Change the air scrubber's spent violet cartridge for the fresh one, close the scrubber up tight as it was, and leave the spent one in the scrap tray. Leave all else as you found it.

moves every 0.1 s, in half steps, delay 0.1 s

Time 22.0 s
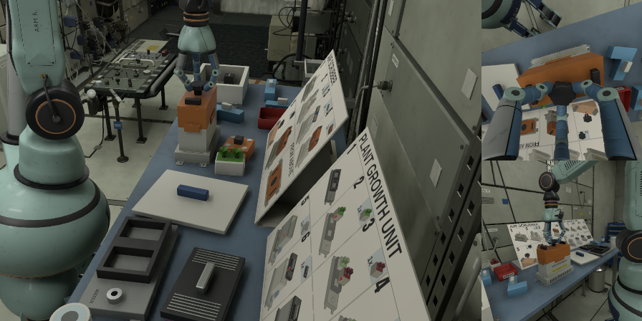C531 R476599508500600500563500578032t500476646i521513646m479512646e400507475

R498498500500390500500
R498500500500390500500
R498500500500390500500
R498500500500390498500
R498500500500390498500
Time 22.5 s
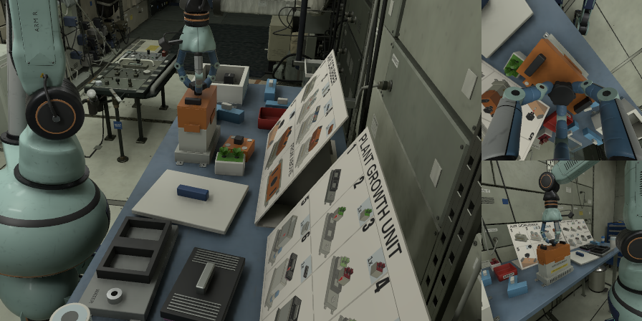C531 R476599508500600500456500590033t500476646i521513646m479512646e400507475

R498500500498388500500
R498500500498388500500i477482485m527487484
R498500500500390500500
R498500498500394500500
R498500498500404500500
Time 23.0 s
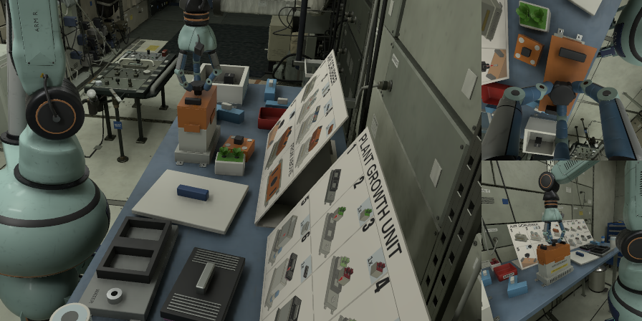C531 R476599508500600500400500508032t500476646i521513646m479512646e400507475

R498500498500420500500
R498500498500452500500
hold
hold
hold
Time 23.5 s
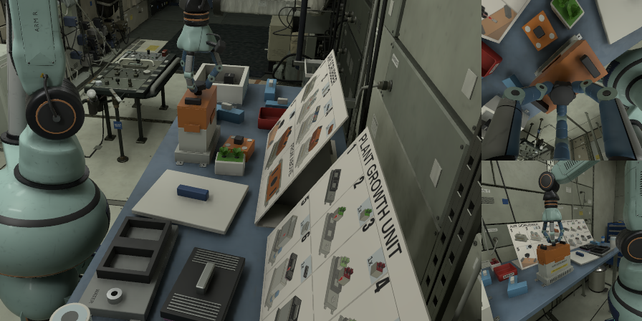C531 R476599508500600500402500479033t500476646i521512646m479512646e400507475

Rt500511496i487490494m514493494
Rt500501500i499500500m501500500
R498500498500506500500t500498500i502501500m498501500
R500500498500514500500t500497500i503502500m497502500
R500500498500540500500t500492500i507504500m493504500
R500500500500568500500t500492499m492505500
R500500500500590500500t500495499m495503500
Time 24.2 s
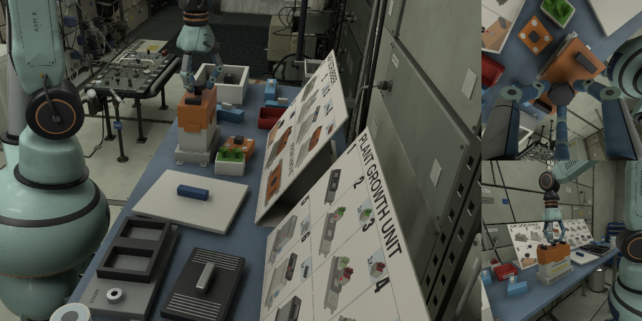C531 R476599508500600500400500509048t500467647i528516646m472516647e400507475

R500500500500604500500t500499500
R500500500500610500500
R500500500500608500500
R500500500500608500500
R500500500502610500500
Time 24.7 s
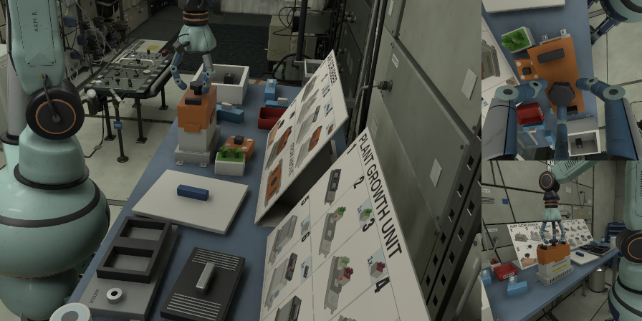C531 R476599508500600500454501589052t500466647i530517647m470517647e400507475

R500500500502610500500
R500500500500612502500
R500500502500610502500
R500500500500608500500
R500500500500608500500
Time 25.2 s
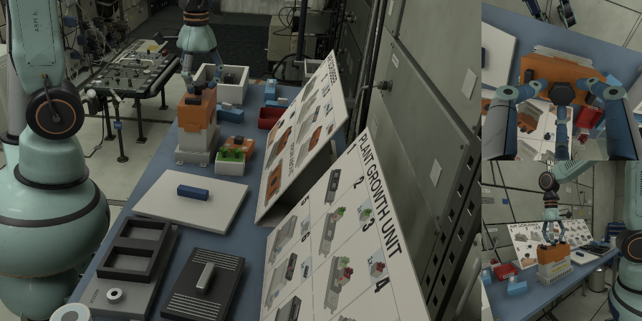C531 R476599508500600500554500584052t500466647i530517647m470517647e400507475

R500500500502610500500
R500500500502610500500
R500500500500610500500
R500500500500610500500
R500500500500610500500
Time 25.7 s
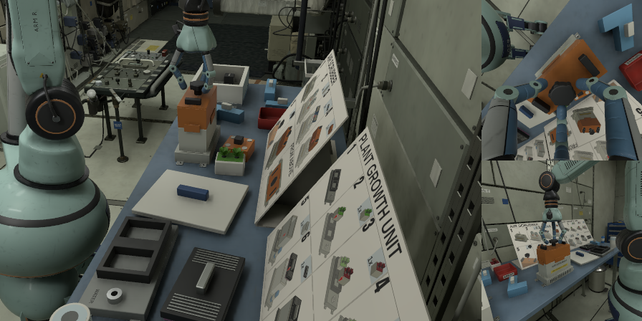C531 R476599508500600500599500485052t500466647i530517647m470517647e400507475

R500500500500610500500
R500500500500610500500
R500500500502608500500
R500500500502610500500
R500500500500610500500
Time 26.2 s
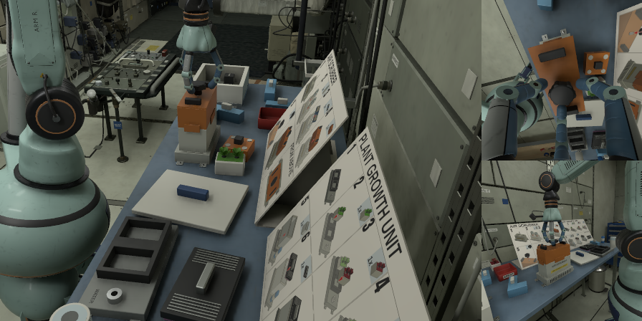C531 R476599508500600500546500411052t500466647i530517647m470517647e400507475

R500500500500606500500
R500500500500598500500
R500500500500582500500
R500500500500546500500
hold
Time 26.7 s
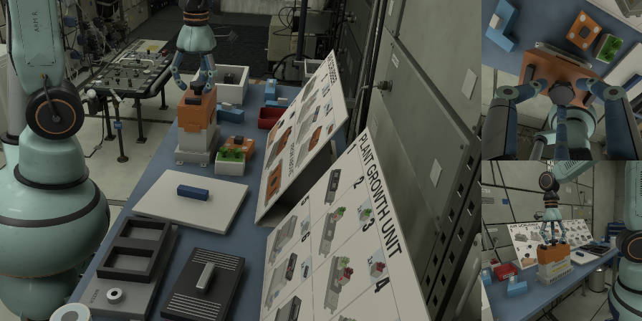C531 R476599508500600500470500405052t500466647i530517647m470517647e400507475

R500500500500502500500
hold
Rt500506500i495497500m505497500
Rt500512500i490494500m510494500
R500500500500498500500t500511500i490494500m510494500
R500500500500494500500t500506498i493496498m507496498
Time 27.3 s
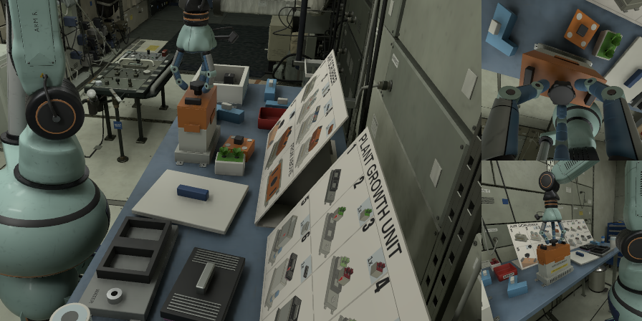C531 R476599508500600500470500405036t500474647i523513647m477513647e400507475

R500500500500486500500t500512494i485491492m514492493
R500500498500460500500t500519490i477486486m523487486
R498500500500432500500t500515494i483489491m517491491
R498498500500410500500t500514494i484490492
R500498500500398500500t500515493i482488490m518490490
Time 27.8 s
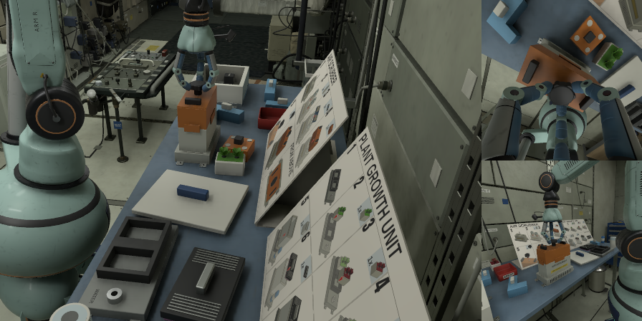C531 R476599508500600500517500402033t500475646i522513646m479512646e400507475

R500498500500392500500t500518492i479487488m521488489
R498498500500390500500t500520491i477485486m523487487
R498498500500390500500
R500498500500390500500t500519491
R500498500500390500500m523486486
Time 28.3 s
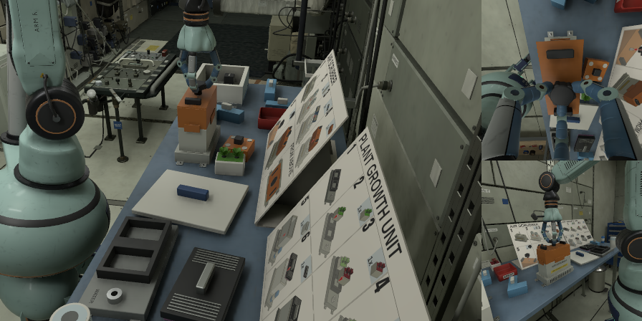C531 R476599508500600500593500464033t500476646i521513646m479512646e400507475

R500498500500390500500
R500498500500390500500
R498498500500388500500
R498498500500388498500
R500498500500390498500
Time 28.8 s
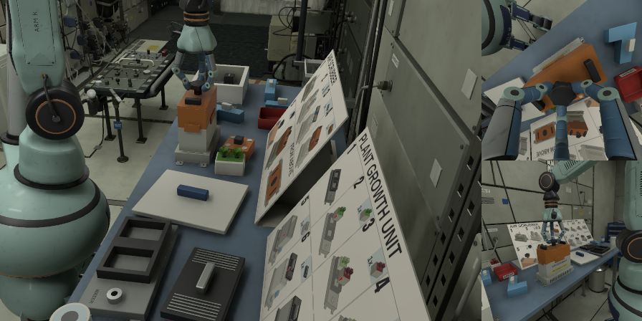C531 R476599508500600500577500563033t500476646i521513646m479512646e400507475

R500498500498390500500
R498498500498390500500
R498498500500390500500
R498498500500390500500
R498498500500390500500
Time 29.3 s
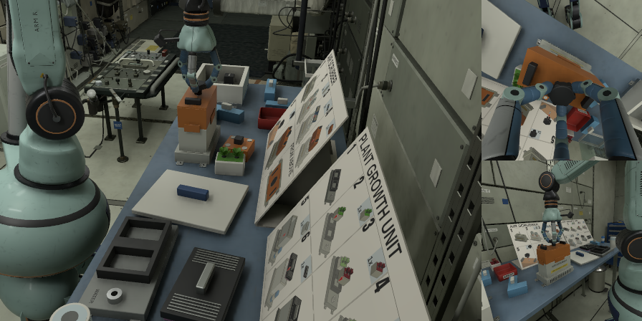C531 R476599508500600500484500599033t500476646i521513646m478512646e400507475

R498498500500392500500i478484486m524487486
R498498500500390500500
R498498500500390500500
R498498500500390500500
R498498500500392500500
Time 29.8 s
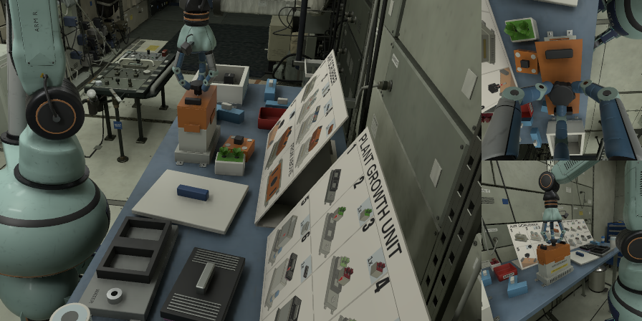C531 R476599508500600500407500536033t500476646i521512645m479511646e400507475

R498498500500404500500
R498498500500420500500
R500498500500452500500
R500498498500484500500
Rt500517492i481486489m520489489
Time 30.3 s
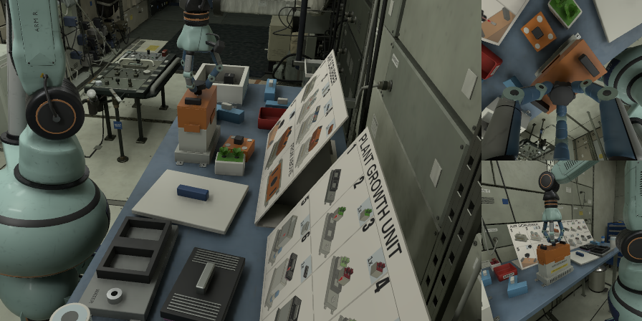C531 R476599508500600500402500479033t500476646i521512645m479512646e400507475

Rt500513494i486488492m516492492
Rt500511496i488491494m513493494
Rt500504498i496497498m505498498
Rt500499500i501501500m499500500
R500500500500504500500t500497500i502502500m498502500
R500500500500514500500t500496500i504502500m496502500
R500500500500540500500t500493500i507504500m494504500
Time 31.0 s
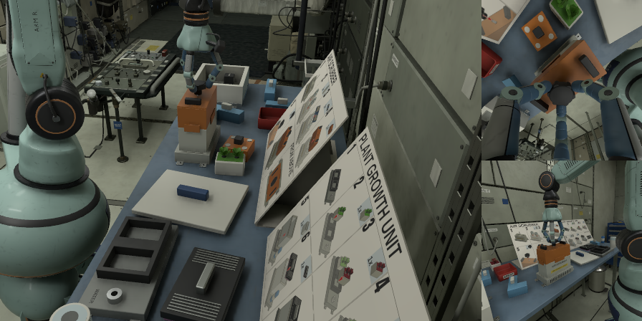C531 R476598508500600500401500484040t500472646i524514646m476513646e400507475

R500500500500568500500i505503500
R500500500500590500500i503502501
R500500500500604500500
R500500500500608500500
R500500500500608500500
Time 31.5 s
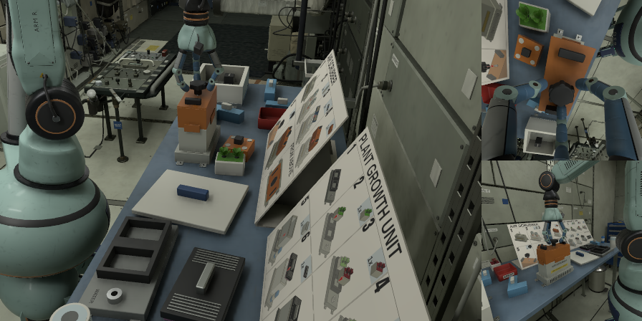C531 R476598508500600500417500555051t500466646i529517647m471516646e400507475

R500500500500610500500
R500500500500610500500
R500500500500608500500m500500501
R500500500502608500500
R500500500502608500500
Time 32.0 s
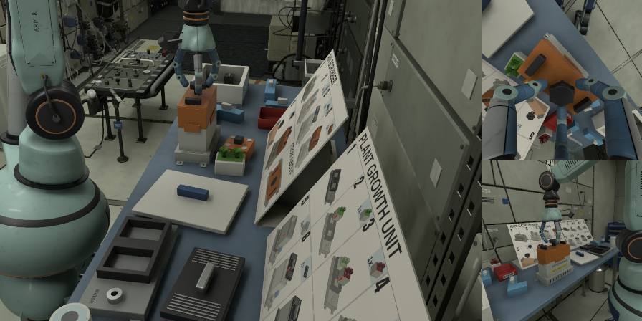C531 R476598508501600500515500599052t500466646i529517647m471517647e400507475

R500500500500610502500
R500500500500610502500
R500500500500610500500
R500500500500610500500
R500500500500610500500
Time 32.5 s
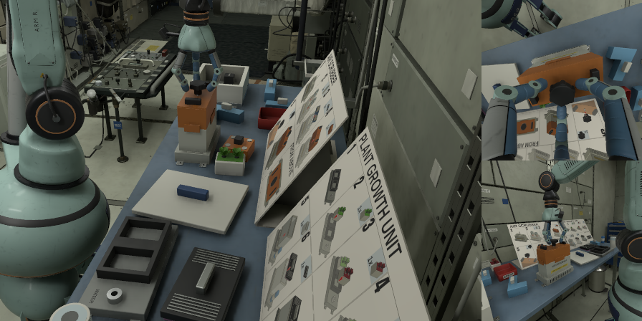C531 R476598508500600500589500546051t500466646i529517647m471517647e400507475

R500500500500610500500
R500500500502608500500
R500500500502608500500
R500500500500608500500
R500500500500610500500
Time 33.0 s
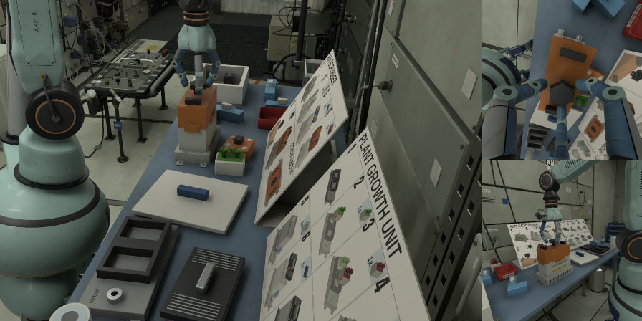C531 R476598508500600500579500438051t500466646i529517647m471517647e400507475

R500500500500610500500
R498500500500610500500
R500500500500608500500
R500500500500596500500
R500500500500582500500
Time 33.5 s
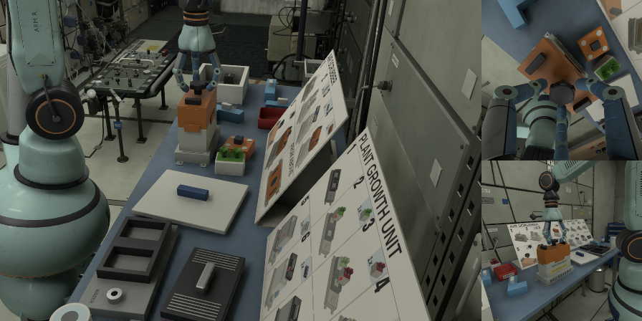C531 R476598508500600500498500400051t500466646i529517647m471517647e400507475

R500500500500548500500
hold
hold
hold
Rt500511501i490494500m511494500
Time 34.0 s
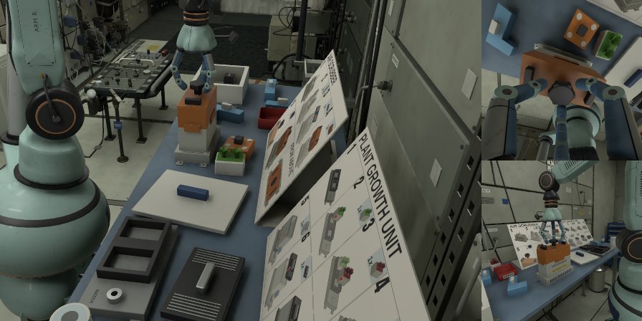C531 R476598508500600500469500405051t500466646i529517647m471517647e400507475

hold
R500500500500496500500t500510500i495497500m506497500
R500500500500488500500t500502499i498499499m502499499
R500500500500466500500t500510495i488493494m512493494
R498500500500442500500t500517492i479487489m521488488
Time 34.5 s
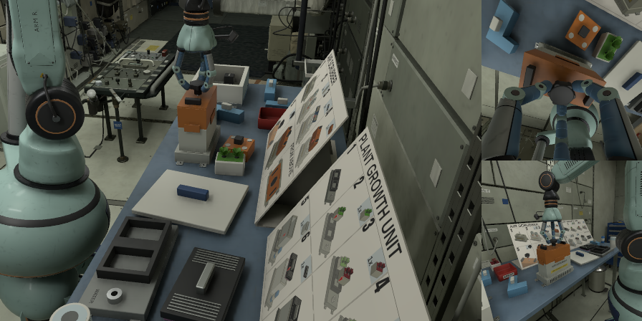C531 R476598508500600500482500402035t500474647i522513647m478512647e400507475

R498500500500418500500t500522489i474484484m528485483
R500498500500400500500t500522490i474484484m527485484
R500498500500392500500
R500498500500390500500i474484484
R500498500500390500500
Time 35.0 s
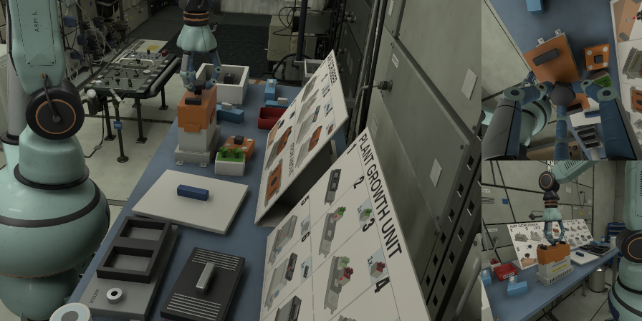C531 R476599508500600500574500433033t500476646i521513646m479512646e400507475

R500498500500390500500
R500498500500390500500
R500498500500390500500
R500498500500390500500
R498498500500390500500
